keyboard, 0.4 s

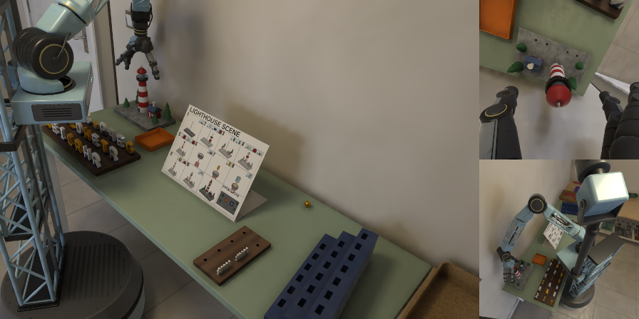R -424 711 1862, -4 100 2, -89 -4 45, 152, tips 0 -91 176, 30 124 157, 0 90 178, -30 124 157. Base. Camera 951, 4 54 84, 100 -8 0

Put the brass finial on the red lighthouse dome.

> d12 r31 s18 x14 thumb 0 13 1 middle 0 -12 0
